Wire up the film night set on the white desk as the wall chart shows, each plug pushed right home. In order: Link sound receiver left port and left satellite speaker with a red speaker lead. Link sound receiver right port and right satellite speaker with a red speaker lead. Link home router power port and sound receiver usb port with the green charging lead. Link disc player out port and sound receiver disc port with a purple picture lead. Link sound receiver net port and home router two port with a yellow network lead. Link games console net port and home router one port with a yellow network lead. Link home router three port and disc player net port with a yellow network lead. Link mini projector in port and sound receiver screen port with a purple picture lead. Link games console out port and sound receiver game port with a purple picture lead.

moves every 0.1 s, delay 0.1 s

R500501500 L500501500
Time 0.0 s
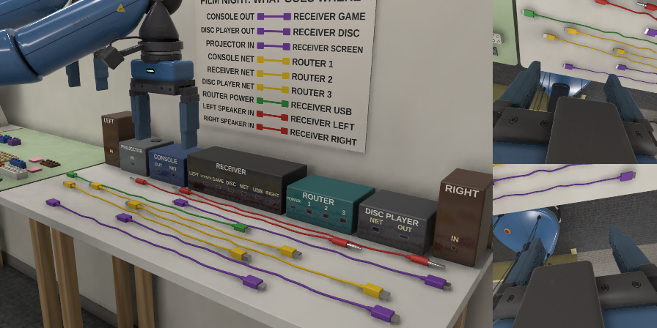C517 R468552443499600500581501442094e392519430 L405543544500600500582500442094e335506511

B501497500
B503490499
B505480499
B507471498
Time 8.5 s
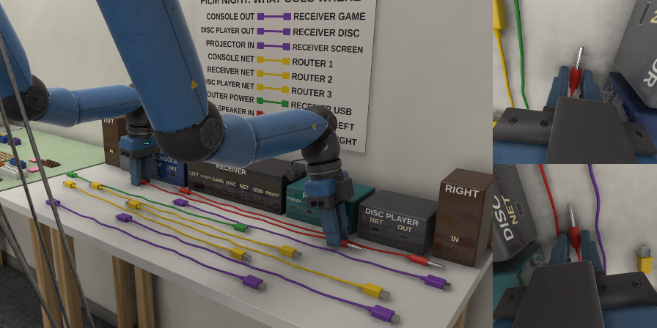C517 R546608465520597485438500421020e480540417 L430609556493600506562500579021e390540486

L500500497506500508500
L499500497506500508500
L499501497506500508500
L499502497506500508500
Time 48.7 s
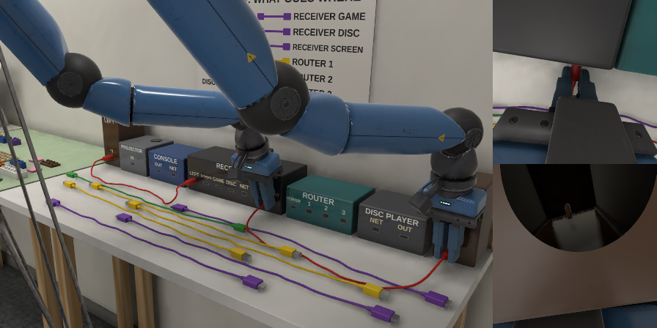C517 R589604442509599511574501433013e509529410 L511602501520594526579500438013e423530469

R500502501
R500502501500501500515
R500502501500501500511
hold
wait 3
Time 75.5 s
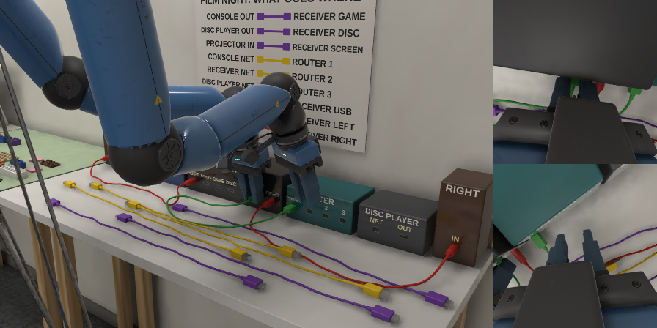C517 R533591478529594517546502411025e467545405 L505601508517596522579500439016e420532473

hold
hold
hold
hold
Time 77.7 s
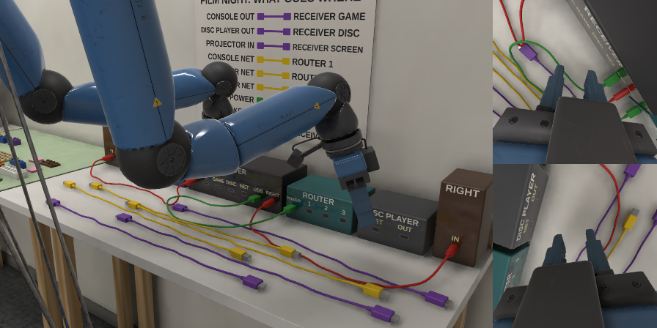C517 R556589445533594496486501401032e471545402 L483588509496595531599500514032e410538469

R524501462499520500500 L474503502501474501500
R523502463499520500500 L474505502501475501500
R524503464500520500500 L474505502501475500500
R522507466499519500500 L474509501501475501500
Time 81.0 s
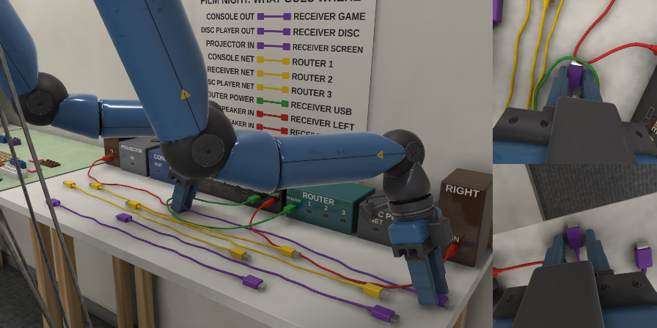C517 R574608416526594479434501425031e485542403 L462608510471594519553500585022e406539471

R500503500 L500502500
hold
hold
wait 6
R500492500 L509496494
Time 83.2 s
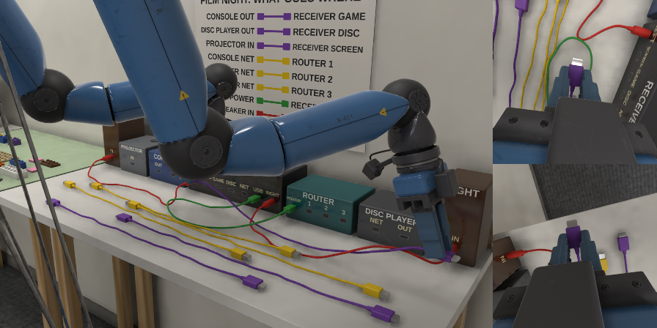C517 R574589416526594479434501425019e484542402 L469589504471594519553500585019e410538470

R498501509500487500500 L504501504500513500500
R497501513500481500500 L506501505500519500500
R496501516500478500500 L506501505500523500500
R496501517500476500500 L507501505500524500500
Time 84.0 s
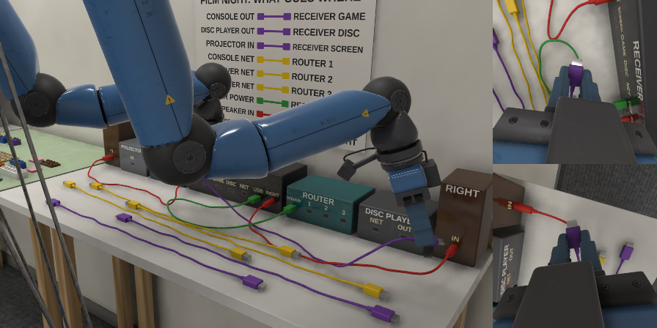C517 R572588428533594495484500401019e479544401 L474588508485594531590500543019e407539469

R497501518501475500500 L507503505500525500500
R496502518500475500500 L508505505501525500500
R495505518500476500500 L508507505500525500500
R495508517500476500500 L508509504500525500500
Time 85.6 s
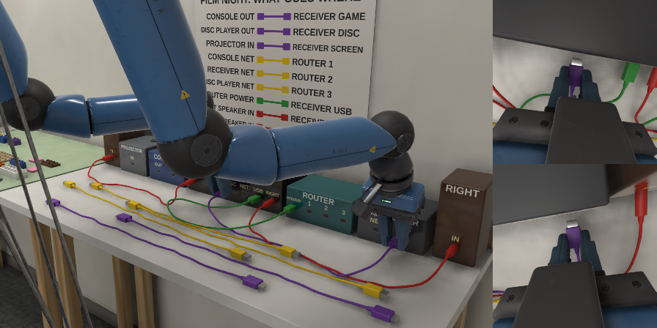C517 R569602452520594527580501440019e483542404 L486601517521594527580500439019e400541470

hold
R501503501
R503504500
R504503501 L501502500
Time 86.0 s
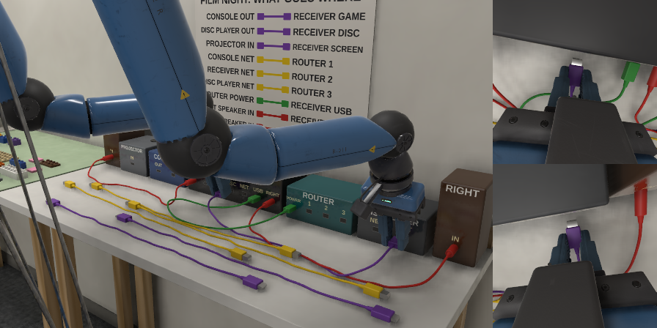C517 R569602452520594527580501440019e484542404 L486601517521594527580500439019e400541470

R503502503 L501503501500501500500
R502502504 L502503503
R503502504 L503503504
R503501504 L503502504
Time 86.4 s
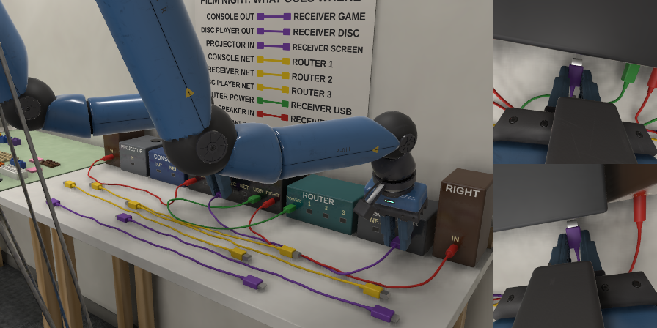C517 R571603453520594527580501440019e485541405 L486602518521594527579500439019e401541471

R503501504 L502501504
R504502504 L503502504
R504503505 L503503505
R505503506 L504503505
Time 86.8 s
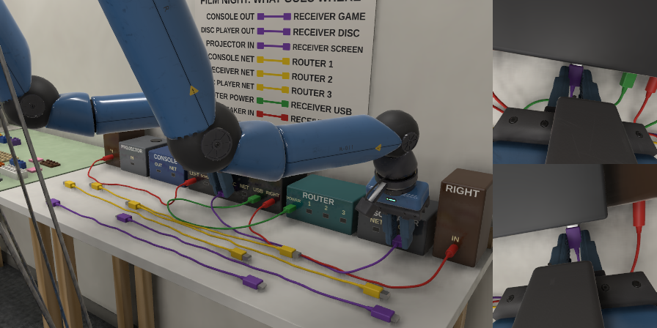C517 R572602454519594527580501440019e487541406 L488602519521594527579500439019e402540472

R506503507 L505503506
R506503508 L506503507
R507503509 L507503508
R507503508 L507503509
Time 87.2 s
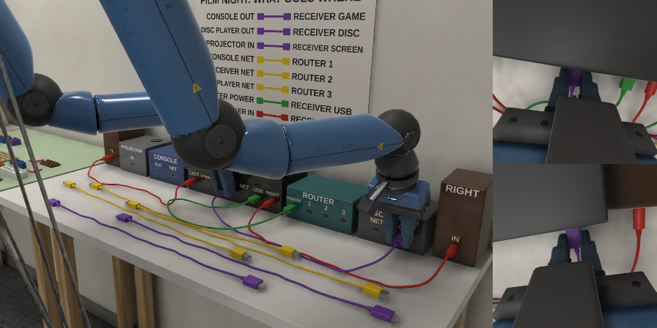C517 R573602455519594527580501440019e488540407 L488602520521594526579500439019e404540472

R507503509 L507503509
L507503509
R508503509
hold
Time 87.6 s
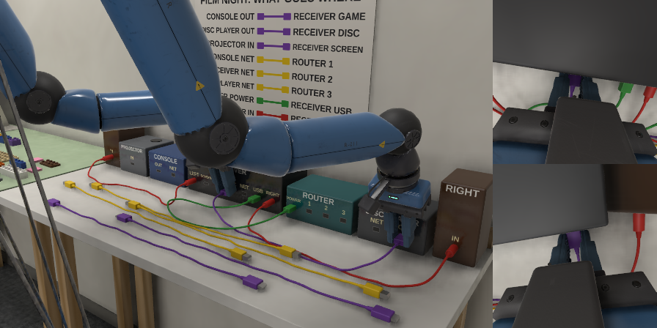C517 R573602456519595526580501440019e490539407 L489602521520594526579500439019e405539473

hold
R504503504501500499500 L504503503501500499500
R501502499500500499515 L501502498500500500515
R500502499500500500509 L500502498500500500509
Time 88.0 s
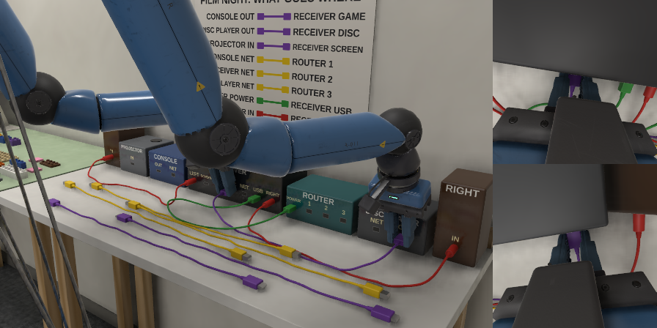C517 R573602456518595526580501440019e489539407 L489602521520594526579500439019e405539473

hold
hold
hold
hold
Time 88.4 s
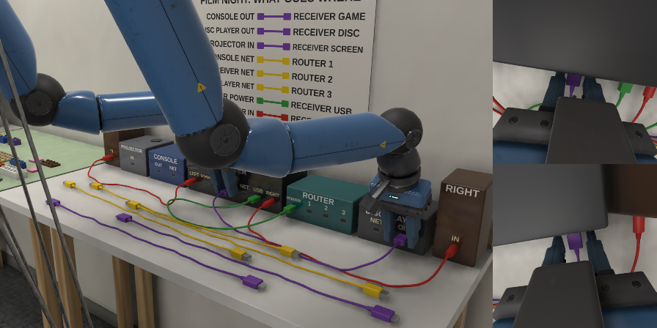C517 R573602456518595526580501440028e489540407 L489602520520594526579500439028e404540473

R499500500500501500500 L499500499
R496489497500505500500 L495489497500496500500
R492478494500510499500 L490477497500490500500
R485474495500517499500 L477473502500483500500
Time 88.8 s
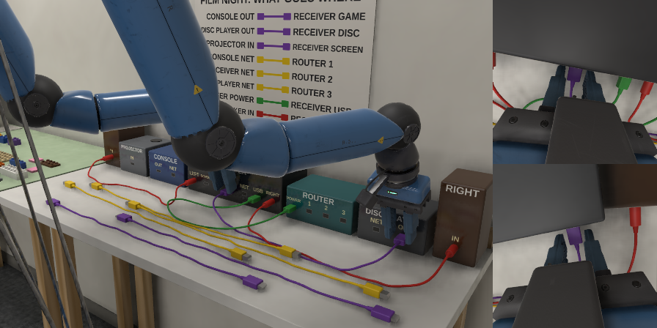C517 R572598455520595525576501436028e487540406 L487598520519594527582500443028e403540472

R477477498500523500500 L463476509500478500500
R473485501500525500500 L453485515500475500500
R470494503500526500500 L449495518500474500500
R469500503500527500500 L447501520500474501500
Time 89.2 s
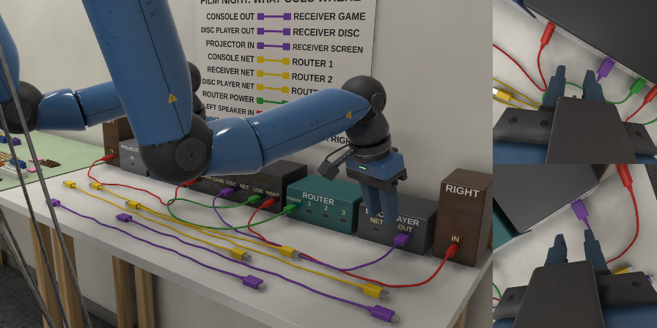C517 R562589454528595517550500414028e478543404 L471588524510594532596499473028e396543470

R469502502500526500500 L446503520500474501500
R468502501500526500500 L446503519501473501500
R468502501501526500500 L446503518501473501500
R468502501500526500500 L446503517501474500500
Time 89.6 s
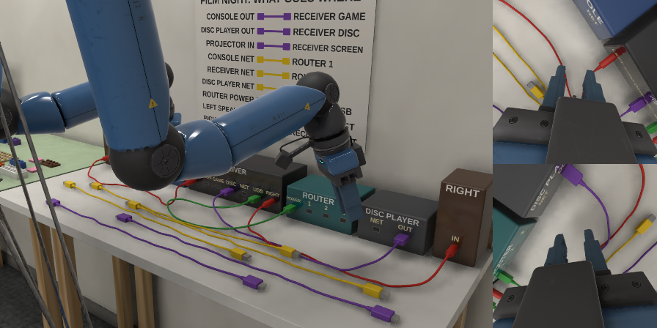C517 R547589454532594504512500401028e468545401 L447588532496594533599500513028e386545468

R468502502500526500500 L447503517500474500500
R468503502500527500500 L446503517500474501500
R469504501500526500500 L447503517501474501500
R469508501500526500500 L449505516501474501500
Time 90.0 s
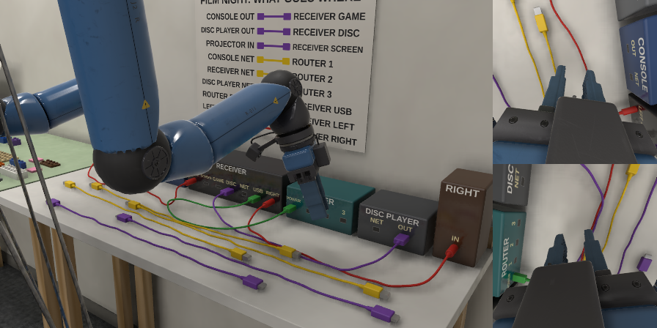C517 R533589455532594491472501404028e464546400 L424589539484594529587500550028e380546466

R471511501500525500500 L453509515500475501500
R476515501500520500500 L464515512500480501500
R483517501500515500500 L476518508500486501500
R491512500500508501500 L488513504500492500500
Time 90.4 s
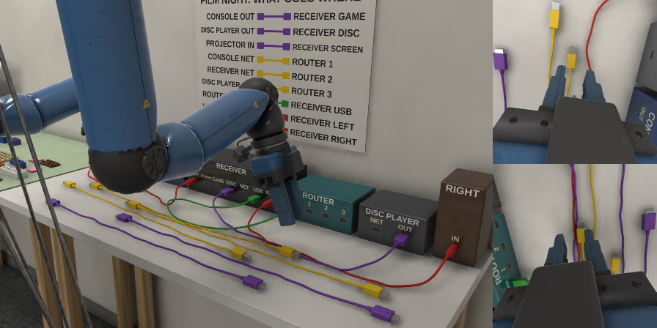C517 R521594455528594481442501419028e463546400 L406593545474594522565500576028e378546466

hold
R500502500500500500500
hold
hold
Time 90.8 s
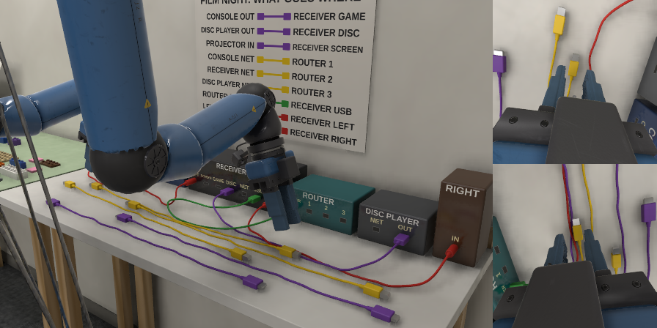C517 R520595455527594479438501421028e463546400 L404595546474594521562500579028e377546466

hold
R499507500503501504496 L500512500501501501496
R498512500507501508500 L501522500
R498515499508500510500 L501525500500501500500
R498516500509500511500 L501522500
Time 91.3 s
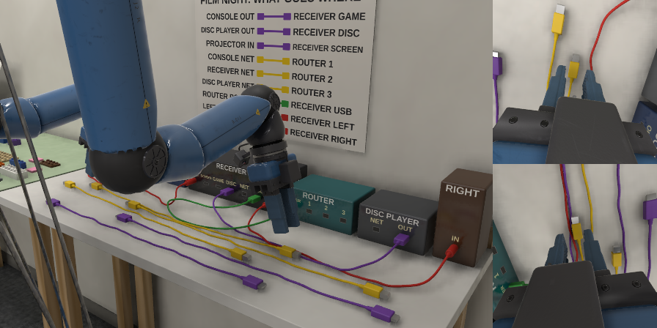C517 R519598456521596484438501422024e463546400 L404599546473594522563500578024e377546466

R498516500508501509500 L500519500
R499516500505500507500 L499516500
R499516500503500504500 L499510500
R500514500
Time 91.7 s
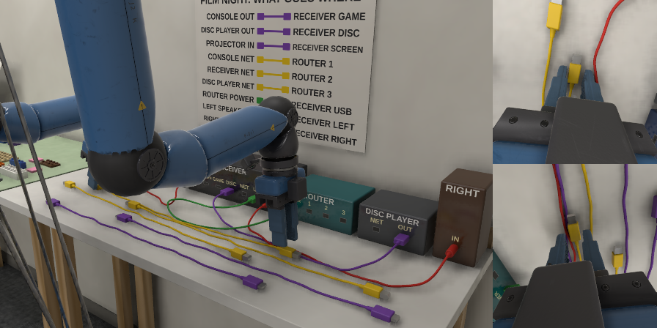C517 R519604455508600495437500422024e463546398 L404607546473594522563500578024e377546466

R500509500
R500504500
hold
R500502500500500500476 L500502500500501500476
hold
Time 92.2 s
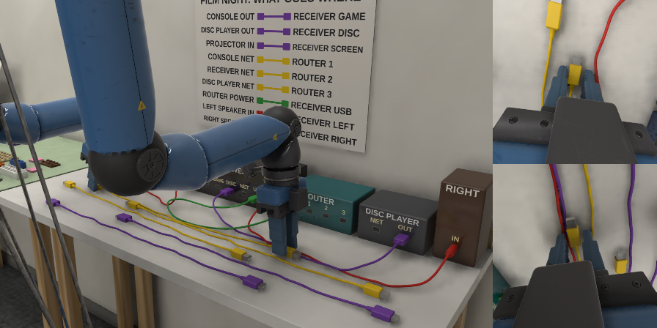C517 R519608456506600496437501422024e463546398 L404608546473594522563500578024e377546466

hold
hold
hold
hold
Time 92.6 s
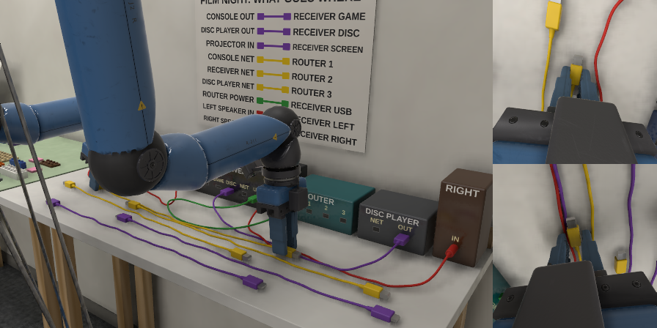C517 R519608456506600496437501422016e463546398 L404608546474594522564500577015e377546466

hold
hold
R496492503 L504491496
R492482506 L508480493
R492472506 L508471493
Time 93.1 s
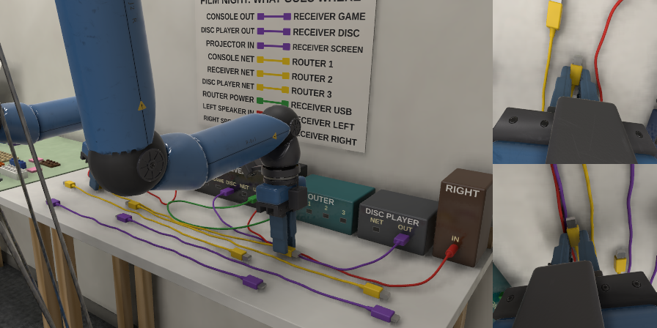C517 R518606456507600496437501422015e463546398 L405606545474594522564500577015e377546465

R493467505 L506465495
R497470503 L503468498
R500478500 L501476500
R501489499 L500489501
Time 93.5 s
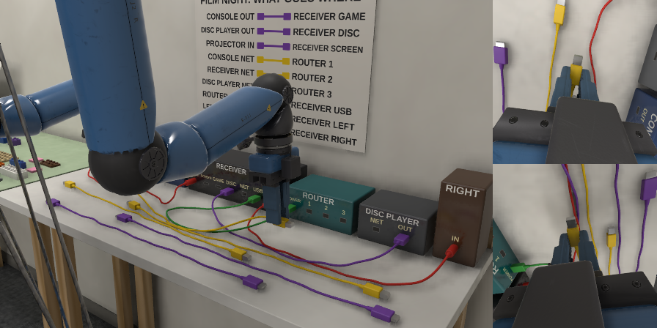C517 R515592458507600496437501422015e463546399 L407591543474594522564499577015e377546465

L500498501
hold
hold
R502502502500494500500 L511503495500505500500
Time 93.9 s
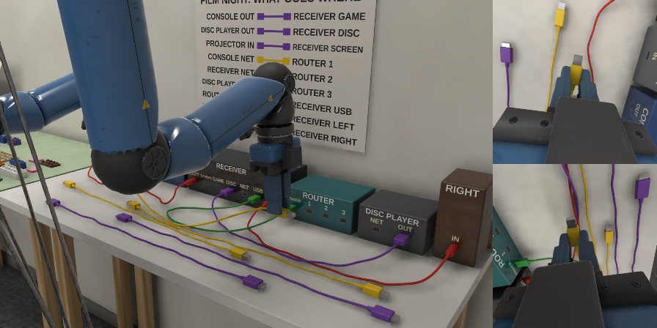C517 R516589458506600496437501422015e463546400 L408588543473594522564500577015e378546466

R505502504500487500500 L524503489500512500500
R508501505500482500500 L535503484500518500500
R509501507500479500500 L543503481500521500500
R510501509500477500500 L546503479500523500500
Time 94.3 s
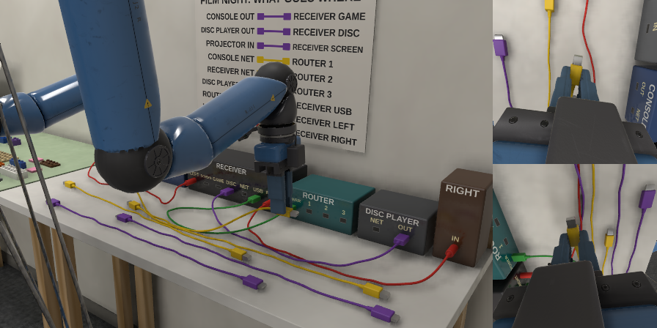C517 R518589459507600497451500413015e464546401 L417588539477594526575500566015e378546465

R511501509500476500500 L547502478500524499500
R510501508500476500500 L548501479499524499500
R510501507501476500500 L548501480499524500500
R510502507500476500500 L547501481499524500500
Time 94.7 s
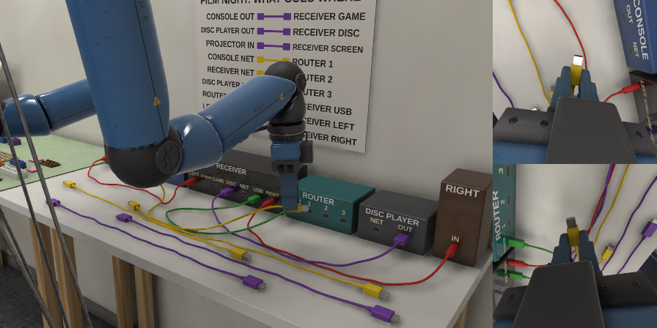C517 R522589463508600499486500401015e467545404 L438588530488594533594500535015e381546465

R510502508500475499500 L547502480500524499500
R509503509500475499500 L548502479500524499500
R508506509500476500500 L549502478499524499500
R509509508500476500500 L548504478499523500500
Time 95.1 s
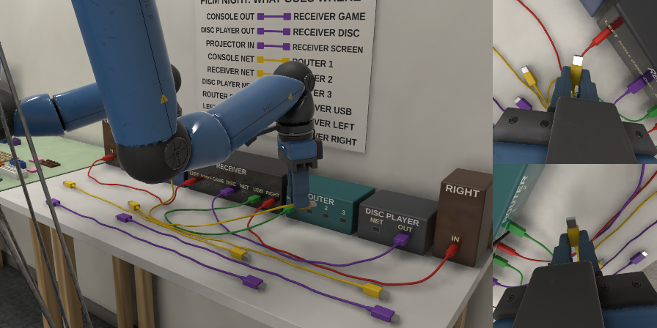C517 R527589467508600502524500403015e470544407 L459588521500594535600500499015e388545466

R510512508500476500500 L547507478500523500500
R509515508500476500500 L546513479500524499500
R509516508500477500500 L543519481499523499500
R509515508501480500500 L534524487499519499500
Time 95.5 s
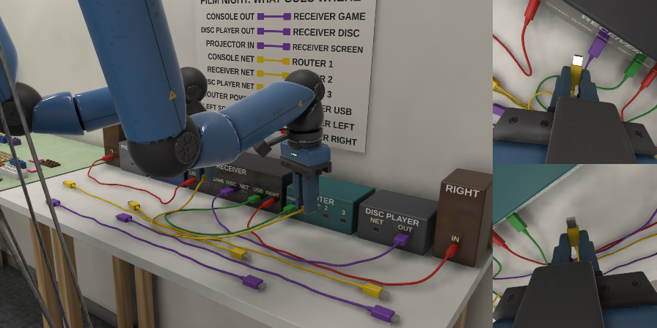C517 R531594471506600505557500418015e473543409 L480591511512594533593501464015e397543467

R508514508501483500500 L523527495500514500500
R508514510500487500500 L515524502500511500500
R507514510500491500500 L510517507499508499500
R504509507 L505510506499504499500
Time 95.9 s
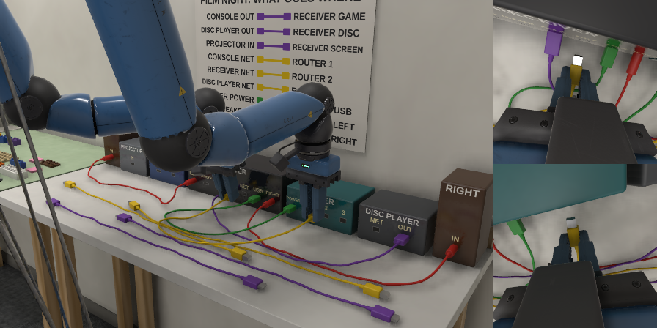C517 R535600475504600506577501436015e477542413 L491601508519594529582501443015e404540468

R501504502 L501504503
R500501500500500499500
hold
hold
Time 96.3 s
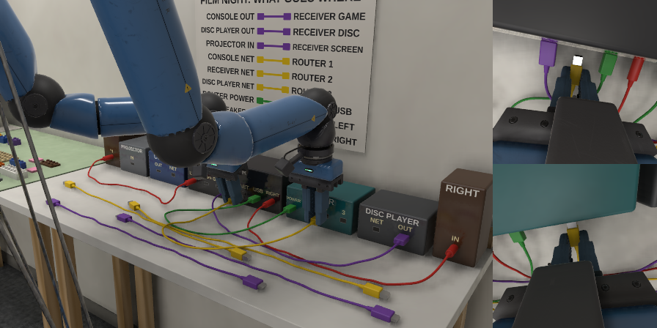C517 R536602477504600507579501439015e478541414 L493603510521594527580500440015e405540469

hold
L501501501501501500500
L502499501
R501503500500500501500 L502498502
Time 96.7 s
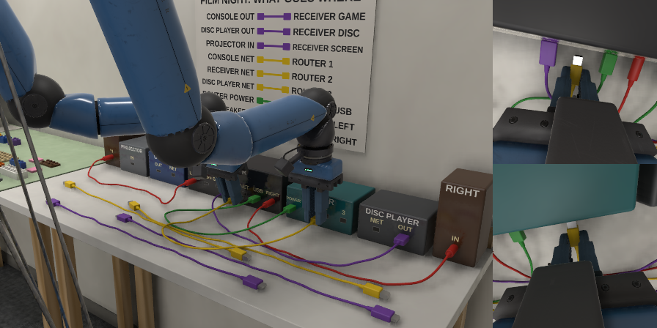C517 R536602477505600507579500439015e478541414 L493603510521594528580500439015e405540469

R502504500 L502498502
R503503502 L502500503
R503502504 L502501504
R503502504 L503502504
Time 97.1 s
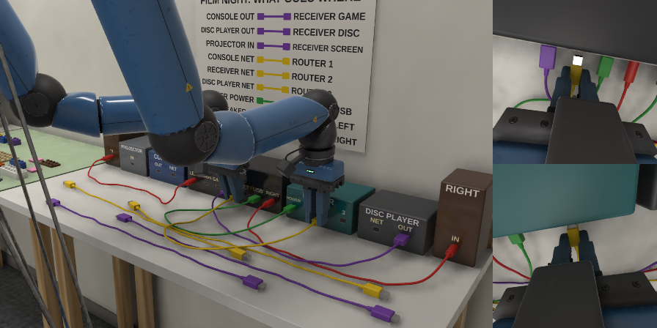C517 R537602477504600507579501439015e479541415 L494602511521594528579500439015e406539470

R503502504 L504502504
R503502504 L503501504
R504502504 L503500505
R505502504 L504500506
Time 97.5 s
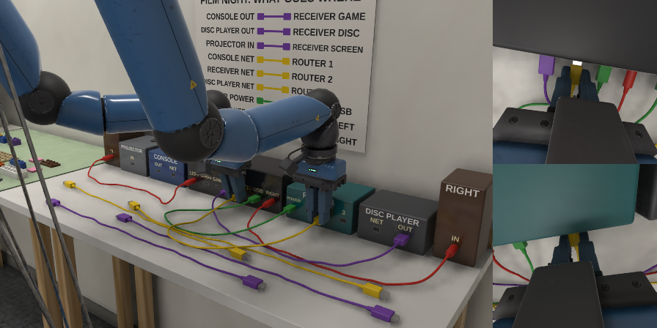C517 R538602479504600507579501439015e480540417 L495602512521594527579500439015e408538471

R505502505 L505500507
R505503506 L504500507
R506503507 L505500507501500499500
R507503507 L506500508
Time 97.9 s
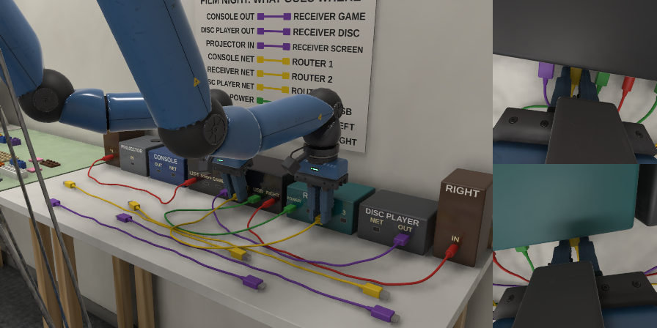C517 R539602480503600506579501439015e482539418 L496602513520594527579500439015e409538472

R508503508 L507501510
R508503508 L508501511
R508504509 L507500510
hold
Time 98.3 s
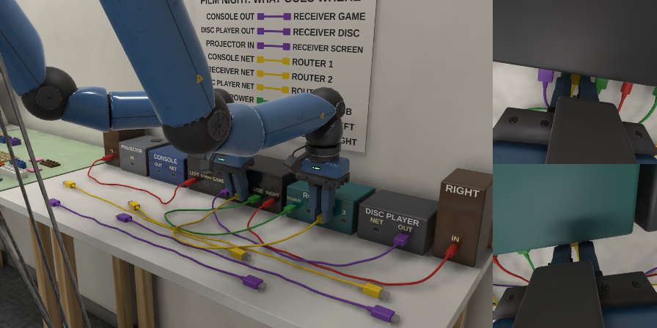C517 R540602481502600505579501439015e483538420 L496602514520594526579500439015e411537473

hold
R504504503501500499500 L504500504501500499500
R501503499500500500515 L501500500501501500514
R500503499500500500509 L501500499501501500509
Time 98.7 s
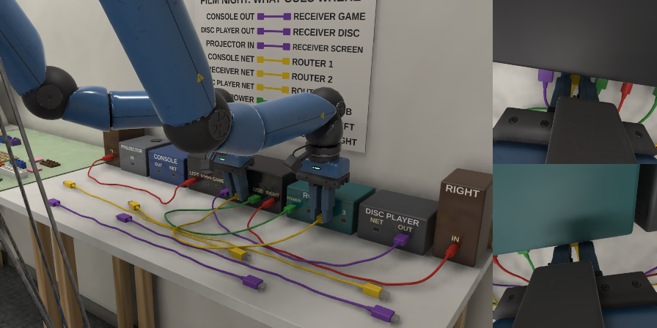C517 R540602481502600505579502439015e483538420 L496602514520595526579500438015e411537473

L501500500501500499500
hold
hold
R500503500
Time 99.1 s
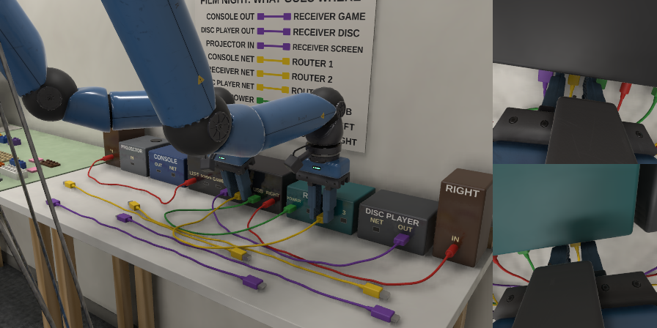C517 R540602481502600505579502439024e483539419 L497601515520594526579500438029e410537472

R500500499500501500500 L499500499500499500500
R500488498501505500500 L496489497500495500500
R501477496501510499504 L492478495500491500504
R503474487502517498500 L483473496500484500500
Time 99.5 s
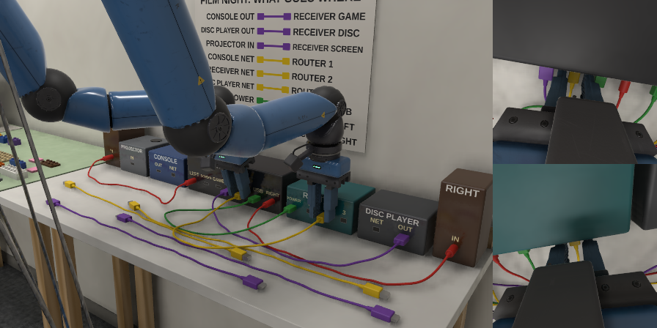C517 R540600480502600506577502437024e482539419 L496599514519594527581500441024e410538472

R506477477503523497500 L475475499500478500500
R507487469503525496500 L468484500500475500500
R508495465502526496500 L464492500501474500500
R508500463501526496500 L462498501501474501500
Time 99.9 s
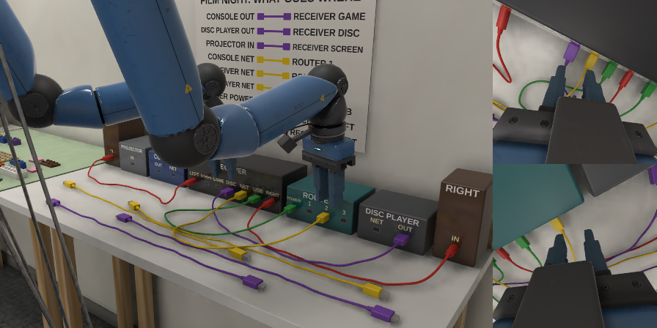C517 R542590471509599508554502416028e478542412 L486588513511594531594499467028e404540469

R507501464501526496500 L462502501500475501500
R507502464501526495500 L461503501500475500500
R508503464500526495500 L460502501500474500500
R508503463499526495500 L461502500500474500500
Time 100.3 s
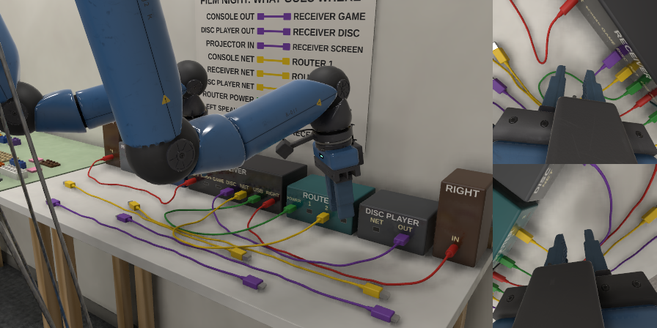C517 R545589455518598505517502401028e472545404 L469587513499594534600499506028e395543467

R507502463499525495500 L462503499500475501500
R507502463499525495500 L462504500501475501500
R507503463499526495500 L463504501501474500500
R506507464498525496500 L465507501500475500500
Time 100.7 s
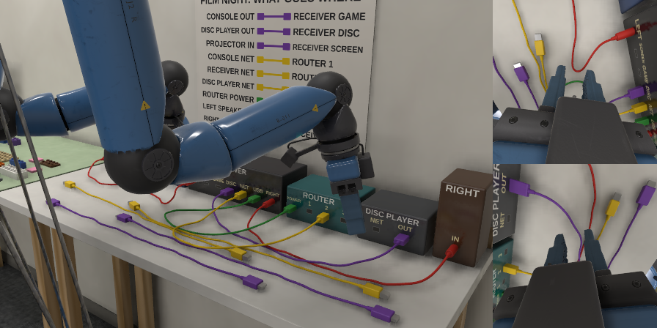C517 R549589438525597495477501403028e467546399 L452588513486594531590499544028e388545465

R505511467497524496500 L468511500500477501500
R504515474497520497500 L474515500500481501500
R503516482498515498500 L482517501500486500500
R502511491499508498500 L490512500500492500500
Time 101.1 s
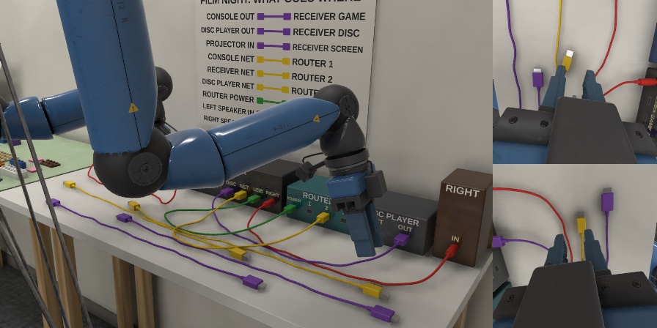C517 R551593424527595483445501417028e465546397 L438592513476594524570499572028e382546463

L497506499
R500502500500500500500 L500502500
hold
hold
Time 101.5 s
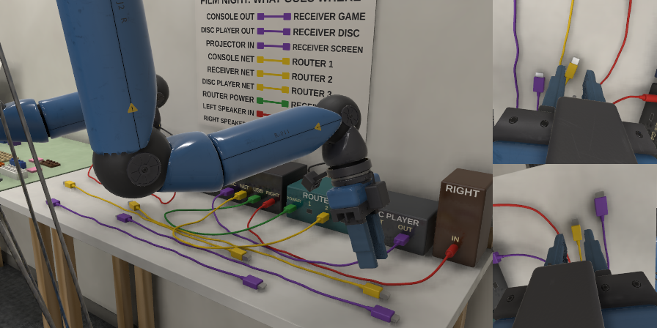C517 R551596421527594480439501421028e465546396 L435594513474594522564499577028e381546463

hold
R499512500 L501509498500506500496
R498521500500501500500 L502517496500511500500
R498524500 L501522495500513501500
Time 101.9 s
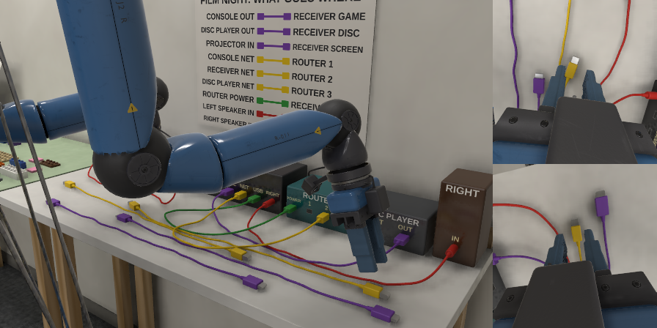C517 R551599421527594480439501421028e465546396 L436597513475594524569499573028e380546463

R500522500 L500523496500513501500
R500520500 L499522497500509500500
R500516500 L500519499500504499500
R499510500 L503512502
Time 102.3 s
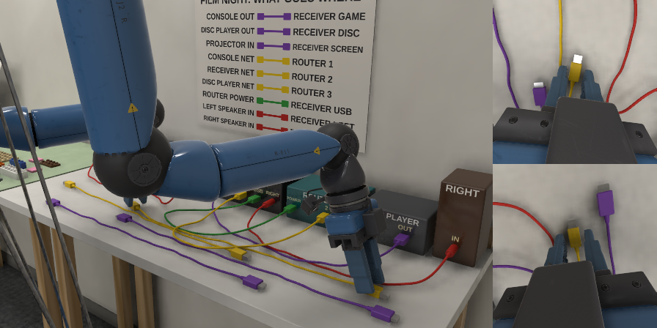C517 R551607421526594480438500422028e465546396 L436605511479594528579500561024e377546461

L506505505
L505504504
L503506502
L501506501
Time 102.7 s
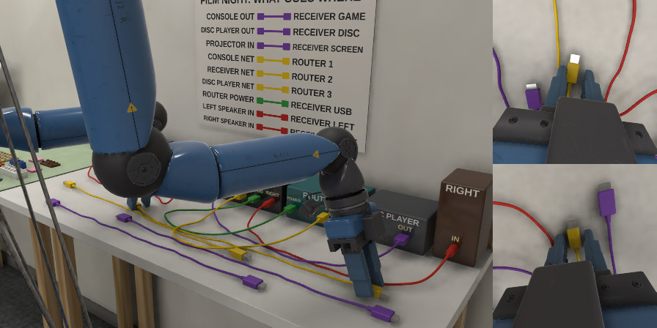C517 R551608421527594480438501421028e465546396 L437607512479594527579500561025e379546462

R500503500500501500472 L501506501500501500475
hold
L501505501500500499500
hold
